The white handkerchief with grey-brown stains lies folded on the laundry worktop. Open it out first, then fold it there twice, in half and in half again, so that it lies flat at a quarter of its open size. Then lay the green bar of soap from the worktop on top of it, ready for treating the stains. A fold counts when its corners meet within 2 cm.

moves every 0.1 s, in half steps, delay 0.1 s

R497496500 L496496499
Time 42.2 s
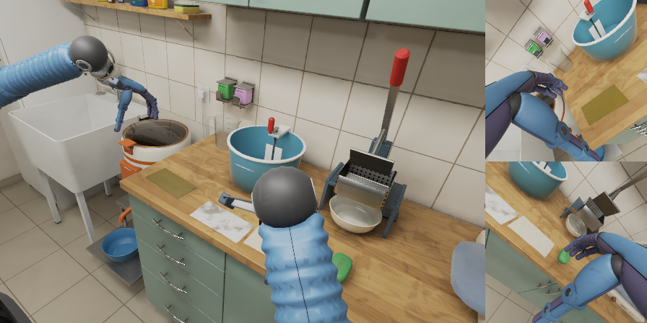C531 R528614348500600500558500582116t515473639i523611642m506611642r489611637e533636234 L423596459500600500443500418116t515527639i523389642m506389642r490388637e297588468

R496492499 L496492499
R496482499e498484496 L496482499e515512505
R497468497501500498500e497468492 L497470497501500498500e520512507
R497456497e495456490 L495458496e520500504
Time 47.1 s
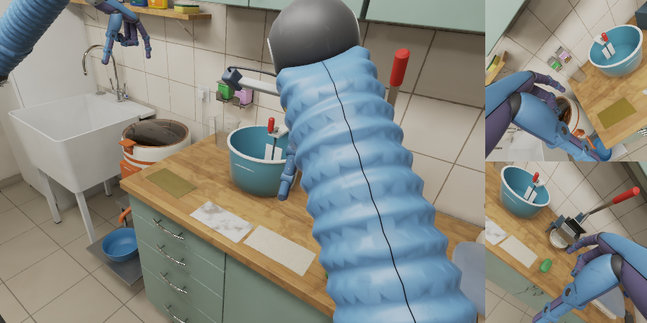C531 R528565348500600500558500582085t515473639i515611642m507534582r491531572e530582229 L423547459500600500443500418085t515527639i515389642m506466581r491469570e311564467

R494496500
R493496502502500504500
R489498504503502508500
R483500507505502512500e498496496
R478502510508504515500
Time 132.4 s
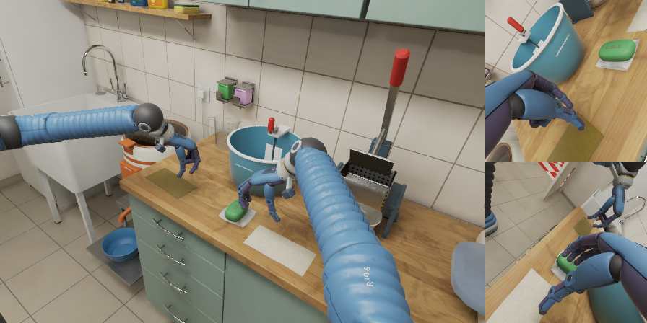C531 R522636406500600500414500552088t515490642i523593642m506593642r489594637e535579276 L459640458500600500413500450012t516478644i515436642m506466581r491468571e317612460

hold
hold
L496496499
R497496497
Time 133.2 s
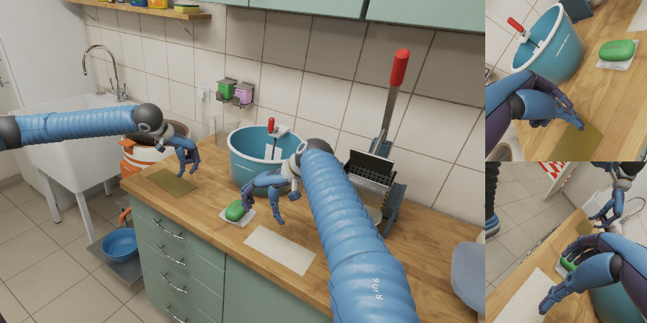C531 R524635403500600500414500552088t515490642i523593642m506593642r489594637e535579273 L459640458500600500413500450012t516478644i515436642m506466581r491468571e317612460

hold
Lt499504499
hold
L498496499
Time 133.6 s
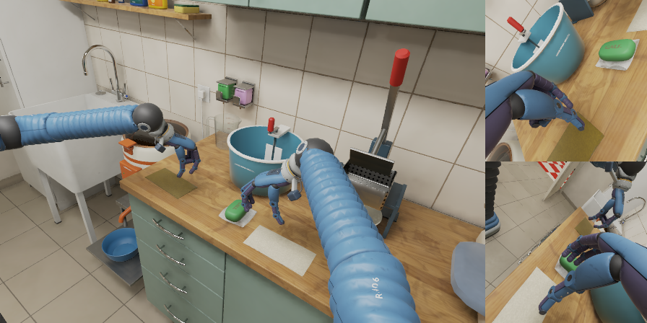C531 R524635404500600500414500551088t515490642i523593642m506593642r489594637e535579273 L459641458500600500413500450012t516478644i515436642m506466581r491468571e317612460

hold
hold
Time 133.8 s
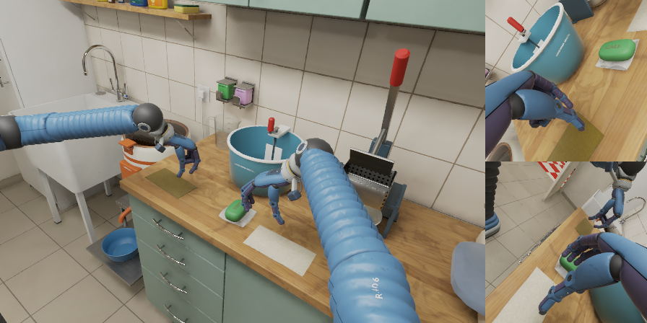C531 R524635403500600500414500552088t515490642i523593642m506593642r489594637e535579273 L459640458500600500413500450013t516479644i515436642m506466581r491468571e317612460

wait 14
Lt500503498
done
